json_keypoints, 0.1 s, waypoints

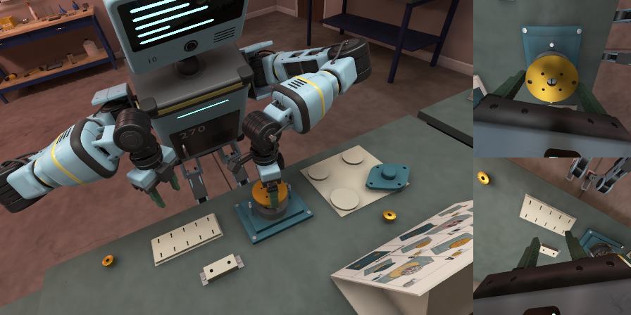R 392 -183 194, 0 0 -100, -62 78 0, 50. L 443 75 114, 0 0 -100, -98 22 0, 100. Base. Camera 883 -105 676, -72 18 -67, 37 91 -16
{"right": {"points": [392.4, -183.2, 313.5, 414.0, -210.6, 193.5, 370.6, -155.6, 193.6]}, "left": {"points": [442.9, 74.6, 233.8, 384.3, 87.7, 114.0, 501.1, 61.9, 113.7]}, "base": [0.0, 0.0, 0.000]}

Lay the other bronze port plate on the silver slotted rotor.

{"right": {"points": [392.9, -182.0, 312.9, 414.1, -209.8, 192.9, 371.4, -154.4, 192.9]}, "left": {"points": [441.4, 75.0, 222.5, 388.1, 86.6, 102.4, 495.1, 62.9, 102.7]}, "base": [-0.3, 0.3, -0.001]}
